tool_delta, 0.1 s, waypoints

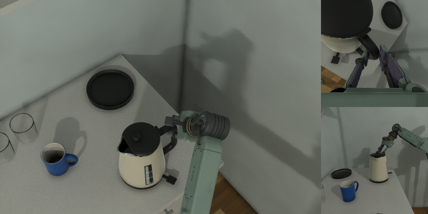R 52 1128 700, -39 79 47, 18 -43 88, 27. Camera 1306, 1 82 57, 100 -1 0

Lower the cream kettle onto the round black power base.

R510495500502502528495
